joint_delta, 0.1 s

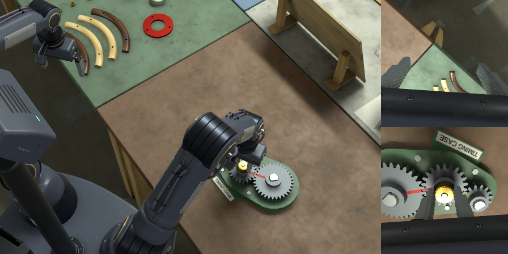R joints -6 34 -17 104 -16 41 -1, 454 -267 78, 0 0 -100, -8 100 0, 29. L joints -16 6 -22 105 -19 69 17, 383 300 250, 0 0 -100, -26 97 0, 108. Torso joints 538. Camera -258 -590 1569, 43 30 -85, 53 -85 -4

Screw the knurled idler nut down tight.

R497500496499504501512497
